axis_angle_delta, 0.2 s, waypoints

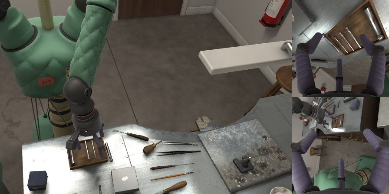R 389 -227 230, 65 58 -49, 50 -81 -29, 102. L 600 85 56, 17 14 -98, -19 -97 -17, 87. Camera 1108 7 873, -61 29 -74, 31 95 11

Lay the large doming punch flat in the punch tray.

right position: 0.1 0.0 0.0
left position: 0.0 0.1 -0.1; rotation: -0.58 0.68 0.45 0.6
